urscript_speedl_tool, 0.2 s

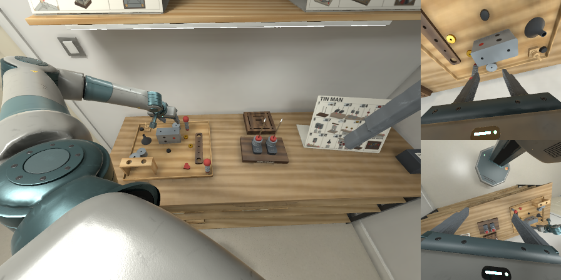R 298 223 146, -18 98 9, -92 -19 35, 128. L -222 659 670, 6 88 46, -99 0 11, 68. Base. Head 36 51. Camera 1584, 0 78 63, 100 0 0

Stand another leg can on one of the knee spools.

speedl(in_tool([-0.003, 0.000, 0.001, 0.00, 0.00, 0.00]), a=5) # right
rq_move(0) # right
speedl(in_tool([-0.001, 0.006, 0.160, 0.00, 0.00, 0.00]), a=5) # left
rq_move(120) # left
set_base([0.000, 0.000, 0.00])
set_head([0.00, 0.00])
